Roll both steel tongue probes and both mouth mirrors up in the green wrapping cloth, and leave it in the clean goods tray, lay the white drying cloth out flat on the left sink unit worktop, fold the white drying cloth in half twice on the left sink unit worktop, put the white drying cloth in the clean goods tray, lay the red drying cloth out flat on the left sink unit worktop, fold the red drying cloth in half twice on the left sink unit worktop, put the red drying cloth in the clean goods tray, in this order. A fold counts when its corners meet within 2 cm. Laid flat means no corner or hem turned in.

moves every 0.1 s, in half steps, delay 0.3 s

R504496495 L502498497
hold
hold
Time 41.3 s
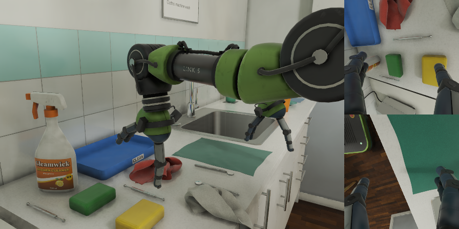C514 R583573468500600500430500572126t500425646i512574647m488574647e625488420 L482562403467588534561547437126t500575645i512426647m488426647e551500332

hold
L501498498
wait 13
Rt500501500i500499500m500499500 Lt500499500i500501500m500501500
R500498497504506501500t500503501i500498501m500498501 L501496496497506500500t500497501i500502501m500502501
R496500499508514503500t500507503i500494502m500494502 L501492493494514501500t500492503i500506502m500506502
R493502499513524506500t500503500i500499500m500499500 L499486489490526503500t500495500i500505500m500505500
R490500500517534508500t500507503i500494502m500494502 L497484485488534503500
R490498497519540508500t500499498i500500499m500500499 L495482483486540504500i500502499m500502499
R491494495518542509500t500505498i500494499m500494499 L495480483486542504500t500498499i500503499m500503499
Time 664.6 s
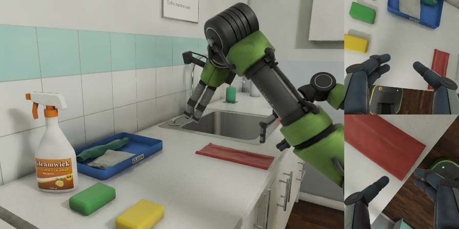C514 R585574466465594498594535505049t500466645i512532647m488532647e679555410 L516535413468588535541480589044t500531645i512470647m488470647e580547344

R529498528 B503514501
R529498525 B503513500
R526500525 B502513500
R526500525 B502513500
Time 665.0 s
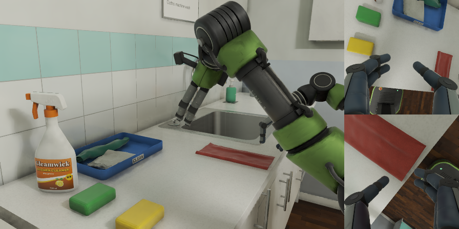C514 R585574467465594498594535505049t500466645i512532647m488532647e673555405 L511535409468588535541480589044t500531645i512470647m488470647e576547339

R525498523 B503512500
R524498521 B503511500
R522498520 B502510501
R521500519 B502509501
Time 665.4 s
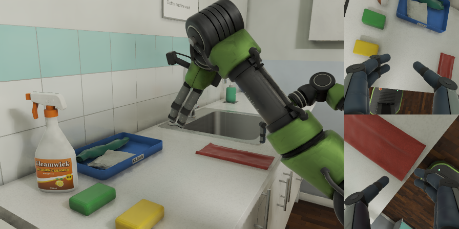C514 R586574467466594498594535505049t500466645i512532647m488532647e668555402 L507535404468588535541480589044t500531645i512470647m488470647e572548335

R519498518 B502509500
R518500516 B501508500
R514498514 B501507500
R516498512 B501506500
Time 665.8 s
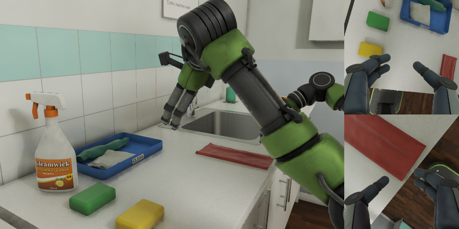C514 R585574467466594498594535505049t500466645i512532647m488532647e664555399 L504535401468588535541480589044t500531645i512470647m488470647e569547332

R514498511 B501506500
R511500509 B501505500
R509500507 B501504500
R508500506 B501503500
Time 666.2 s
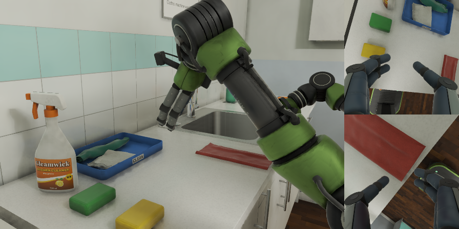C514 R586574467466594498594534505049t500466645i512532647m488532647e662555398 L502535399468588535541480589044t500531645i512470647m488470647e567548330

hold
R506498502
hold
hold
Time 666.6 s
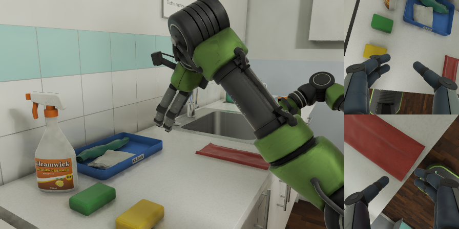C514 R586574467466594498594534505049t500466645i512532647m488532647e660556397 L501535398468588535541480589044t500531645i512470647m488470647e566547329

hold
hold
R501504498500506500500t500497500i500503500m500504500
R501508498500514497500t500491500i500509500m500509500
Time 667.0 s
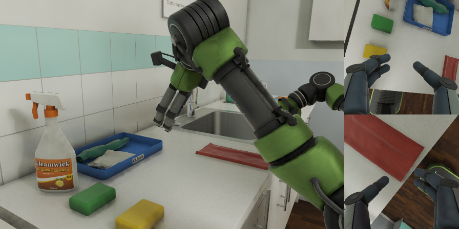C514 R586574468466594498594534505049t500466645i512532647m488532647e660556397 L501535398468588535541480589044t500531645i512470647m488470647e566547329

R500516497499526494500
R498522496499534494500
R497526498499540494500
R497528498499542494500
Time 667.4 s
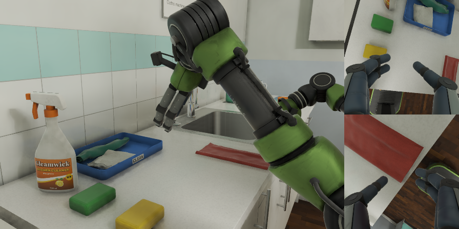C514 R586575468467594500594533499061t500460645i512538647m488538647e661555396 L501535398468588535541480589044t500531645i512470647m488470647e566547329

R498528499499542492500
R498530499499542492500
R498530499499544492500
R497530498499542494500
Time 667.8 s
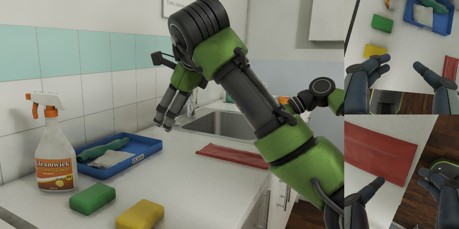C514 R586580468471596506593529477066t500458645i512541647m488541647e665555391 L501535398468588535541480589044t500531645i512470647m488470647e566547329

R498528496499538494500
R500528497501530496500
R500528500
R500530500503510500500
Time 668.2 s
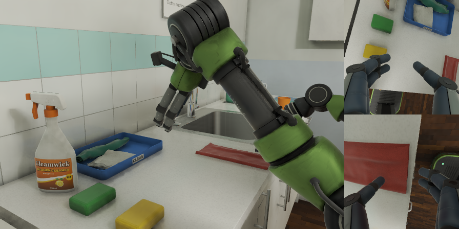C514 R585585468477597510586525455066t500458645i512541647m488541647e668554390 L501535398468588535541480589044t500531645i512470647m488470647e566547329

R501526498502504501500
R501520498
R501514498
R501510498t500501500i500499500m500499500
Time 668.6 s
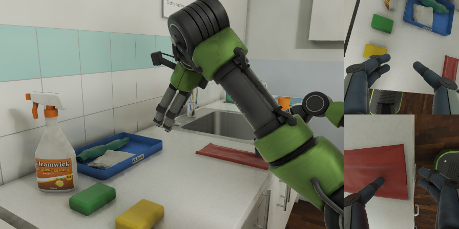C514 R585590468479597513582524448066t500458645i512541647m488541647e670554389 L501535398468588535541480589044t500531645i512470647m488470647e566547329

R504504498502500501500t500505500i500497500m500497500
R507502495502500504500t500503500
R509502495503500505500t500503500
R509502495503500505500t500507500i500495500m500495500
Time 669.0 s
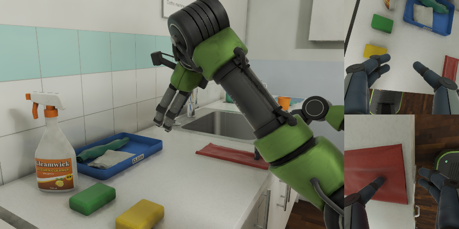C514 R585592468479597513582525448065t500458645i512540647m488540647e670554389 L501535398468588535541480589044t500531645i512470647m488470647e566547329

R509500495505500507500t500501500i500499500m500499500
R509500495504500508500t500504500i500497500m500497500
R508502493t500503500i500497500m500497500
R507500495503500505500t500503500i500498500m500498500
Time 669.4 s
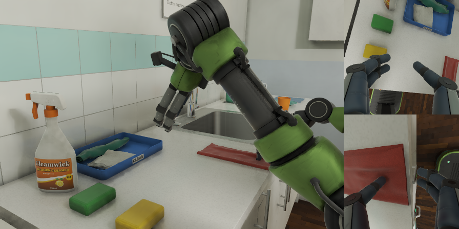C514 R586592467476596515581529449057t500462645i512537647m488536647e672553386 L501535398468588535541480589044t500531645i512470647m488470647e566547329

R507500495503500505500t500506499i500495499m500495499
R508500496503500505500t500505500i500495500m500495500
R508498496503500505500t500505500i500495500m500495500
R507498495503500505500t500508500i500492500m500492500
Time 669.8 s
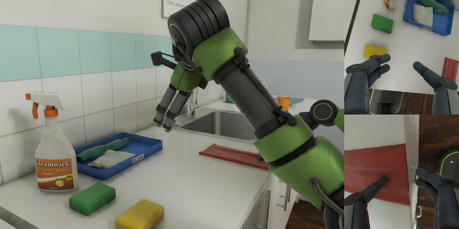C514 R587592466473595517580532450053t500464645i512534647m488534647e674553384 L501535398468588535541480589044t500531645i512470647m488470647e566547329

R505496497503500505500t500504500i500495500m500495500
R505496497t500504500i500495500m500495500
Rt500504500i500495500m500496500
Rt500504500
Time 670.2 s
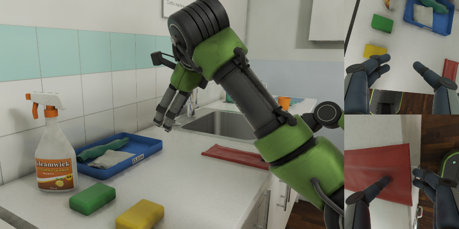C514 R588592466470593519579536450039t500471645i512527646m488527646e676552382 L501535398468588535541480589044t500531645i512470647m488470647e566547329

Rt500504500
Rt500503499i500498499m500497499
Rt500507498i500495499m500494499
Rt500509497i500493498m500492498
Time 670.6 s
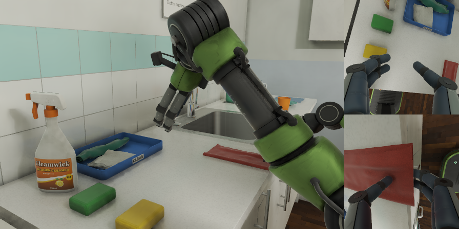C514 R588591466469593520579537450031t500475645i512522646m488523646e676552381 L501535398468588535541480589044t500531645i512470647m488470647e566547329

hold
Rt500505499
Rt500501501i500499501m500499501
Rt500499501i500501501m500501501
Rt500498501
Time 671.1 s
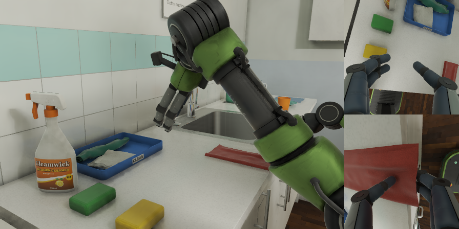C514 R588591466469593520579537450016t500482643i512516645m488515645e676552381 L501535398468588535541480589044t500531645i512470647m488470647e566547329

hold
R501500498497500495500t500497502i500502501m500503501
R502498497493500489500i500503501m500503501
R505492497t500497502i500504501m500504501
R509488495498500496500t500502501i500498501m500498501
R511486493t500501500i500498500m500498500
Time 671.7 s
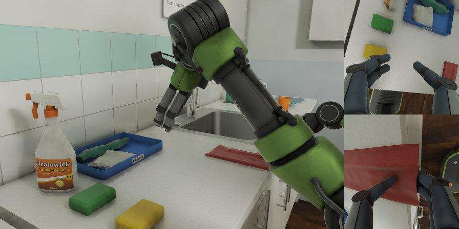C514 R588591465470594519579535450020t500480644i512517646m488517646e676552382 L501535398468588535541480589044t500531645i512470647m488470647e566547329

R513484493500500500500t500506498i500495499m500495499
R512484491498500499500t500510496i500492497m500492497
R511486493497500498500t500502500i500497500m500497500
R507490495500500500500t500501502i500497501m500497501
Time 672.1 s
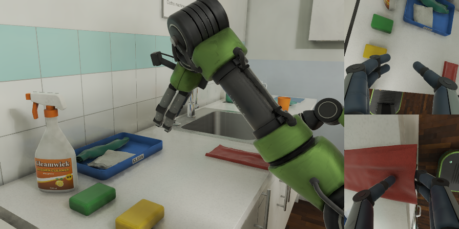C514 R589590465473595517580532450020t500480645i512517647m488517647e676552381 L501535398468588535541480589044t500531645i512470647m488470647e566547329

R505492497502500504500t500499503i500498502m500498502
R504494498503500505500t500502501i500496501m500496501
Rt500505500i500495500m500495500
Rt500506500i500494500m500494500
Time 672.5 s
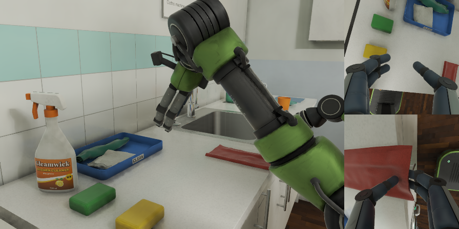C514 R591588464473595517580532449011t500485645i512513646m488513646e676551381 L501535398468588535541480589044t500531645i512470647m488470647e566547329

Rt500505500i500494500m500494500
Rt500505500i500494500m500494500
Rt500506500i500494500m500494500
Rt500506499i500494499m500494499
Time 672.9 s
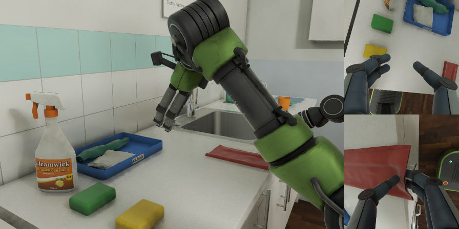C514 R591587464471594518580534450001t500490646i512508647m488508647e677551380 L501535398468588535541480589044t500531645i512470647m488470647e566547329

Rt500503498i500496498m500496498
Rt500508496i500492496m500492496
Rt500512494i500489495m500490495
Rt500514494i500488495m500489495
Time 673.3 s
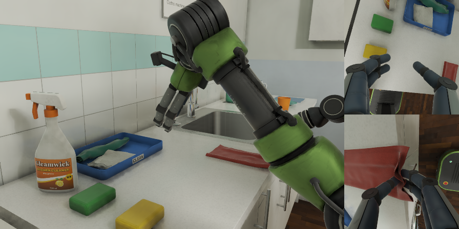C514 R591587464471594518580534450000t500491646i512504648m488504647e677551380 L501535398468588535541480589044t500531645i512470647m488470647e566547329

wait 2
R496492502500500497500
R491482505497498495500
R483470509493498489500
R477460513490496484500
R474454517489496479500
R468452521485496473500
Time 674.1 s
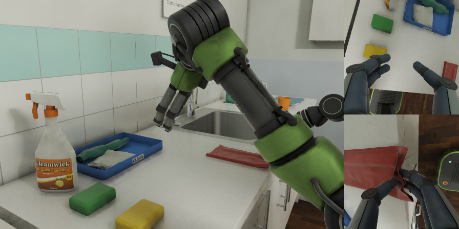C514 R590586464473595517580532450000t500491646i512504648m488504647e675552383 L501535398468588535541480589044t500531645i512470647m488470647e566547329

R464452523484496472500
R460452525481496470500
R459456526482496468500
R456460526482496465500
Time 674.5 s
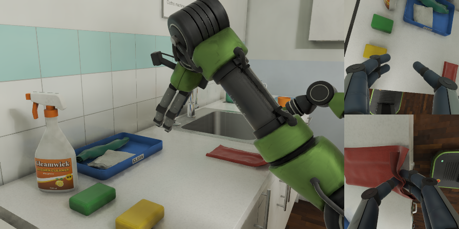C514 R585579467484598510585519450000t500492646i512504648m488504647e664555395 L501535398468588535541480589044t500531645i512470647m488470647e566547329

R453466527480496464500
R450470527479496463500
R448476527479496463500
R446484529480498461500
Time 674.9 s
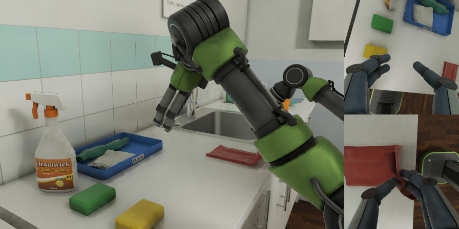C514 R579573471502600499587498451000t500492646i512505648m488504647e647554412 L501535398468588535541480589044t500531645i512470647m488470647e566548329

R445492531481498462500
R447500532483500464500
R450510532485500468500
R454518530485500470500
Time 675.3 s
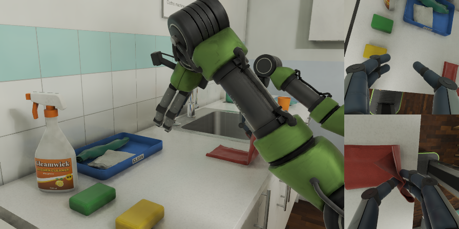C514 R571570476524596487585473454000t500492646i512505648m488504647e630548426 L501535398468588535541480589044t500531645i512470647m488470647e566548329

R455522528487500474500
R459524526489500479500
R461524523491500483500
R467522520493500487500
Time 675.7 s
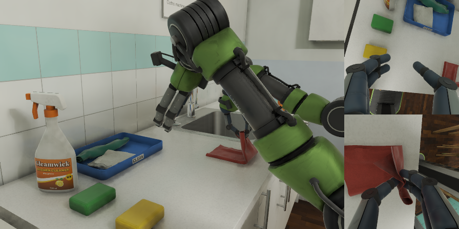C514 R563571481541588478578453458000t500492646i512505648m488504647e616539435 L501535398468588535541480589044t500531645i512470647m488470647e566548329

R468520518495500491500
R471518518496500492500
R476516514
R483512512498500496500
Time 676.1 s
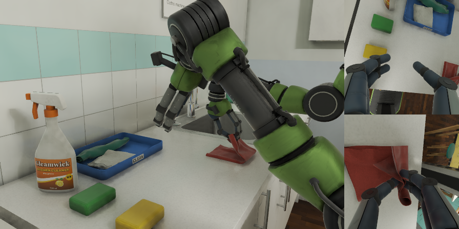C514 R557575485550582473572443461000t500492646i512505648m488504647e608531441 L501535398468588535541480589044t500531645i512470647m488470647e566548329

R491508505
R496502502
hold
hold
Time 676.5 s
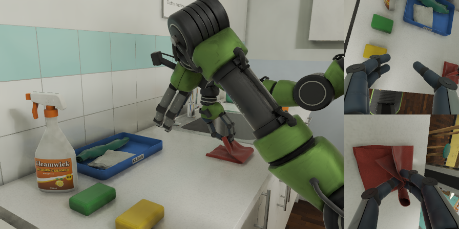C514 R553578488553580471570439462000t500492646i512505648m488504647e604525444 L501535398468588535541480589044t500531645i512470647m488470647e566548329

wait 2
R499500502
R495502503
R491504505
R487508507500500497500
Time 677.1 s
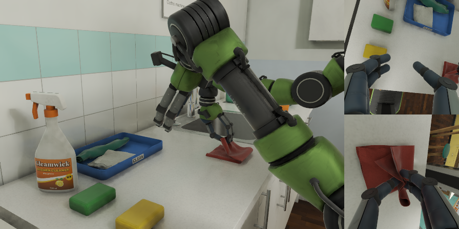C514 R552578488553580471570439462000t500492646i512505648m488504647e603525444 L501535398468588535541480589044t500531645i512470647m488470647e566548329

R487510507
R489512507
R491514505
R492514504
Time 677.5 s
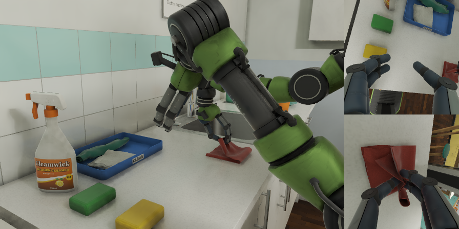C514 R550580490554579471569438463000t500492646i512505648m488504647e601521446 L501535398468588535541480589044t500531645i512470647m488470647e566548329

R495512503
R496510502
hold
hold
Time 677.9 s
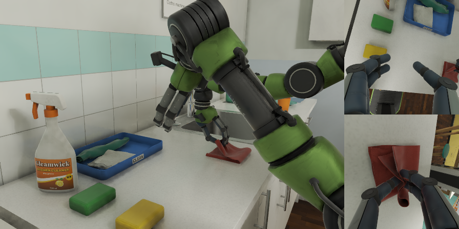C514 R548582491555579471569438463000t500492646i512505648m488504647e599518447 L501535398468588535541480589044t500531645i512470647m488470647e566548329

hold
hold
hold
hold
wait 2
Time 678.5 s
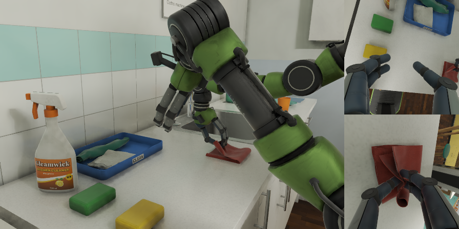C514 R548583491554579471569438463000t500492646i512505648m488504647e598517448 L501535398468588535541480589044t500531645i512470647m488470647e566548329

hold
R501500498
R501502498
R497506500500500503500
R496510502
R496512502502500504500
R499512502502500504500
R499512502
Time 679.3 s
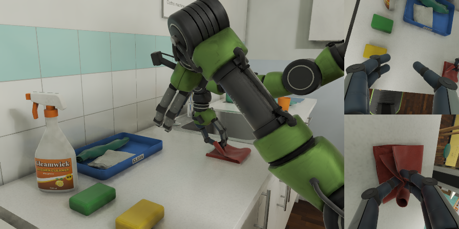C514 R547585491554579471570439463000t500492646i512505648m488504647e598516448 L501535398468588535541480589044t500531645i512470647m488470647e566548329

R500508500502500504500i500489495
R500500500t500508496i500494496m500494497
R501492498503500505500t500504498i500498498m500499498
R500488500505500509500t500492499i500511498m500512499
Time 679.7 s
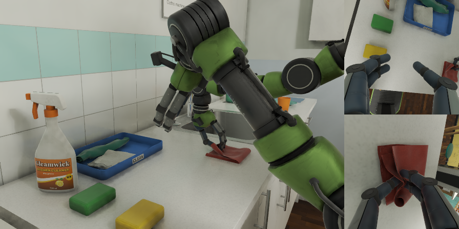C514 R546587492552580472571441462000t500492646i512505648m488504647e597516449 L501535398468588535541480589044t500531645i512470647m488470647e566548329

R499488502507500513500t500498500i500503499m500504499
R496488505509500517500t500489500i500512499m500513499
R492490507511500519500t500496500i500505500m500505500
R489492507511500521500t500489500i500512500m500512500
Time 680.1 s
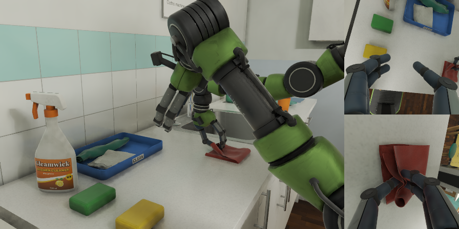C514 R546586492549583474574445461005t500488645i512510646m488510646e600520447 L501535398468588535541480589044t500531645i512470647m488470647e566548329

R487494510513500526500t500497500i500504501m500504501
R487496510513500528500t500489500i500511500m500511500
R488494509516500531500t500488500i500513500m500513500
R489484507517500534500t500488500
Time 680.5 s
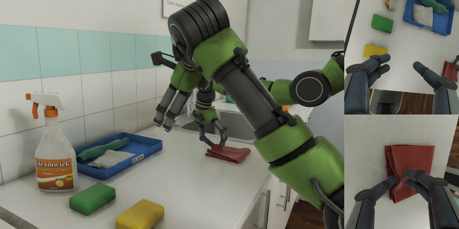C514 R544585494538590479579456457022t500480645i512519646m488519646e604526444 L501535398468588535541480589044t500531645i512470647m488470647e566548329

R495472503520500536500t500493500m500507500
R507462498519500538500i500503500
R516456492520500539500
R523460487520500536500
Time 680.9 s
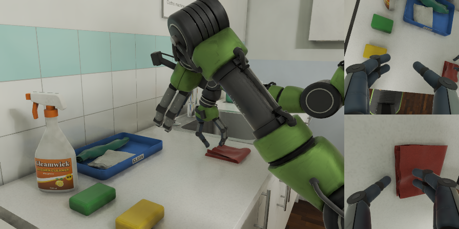C514 R541583496521597488586476454045t500468646i512531647m488531646e611534440 L501535398468588535541480589044t500531645i512470647m488470647e566548329

R525468484518500532500
R518480486513500523500
R512490491506500512500
hold
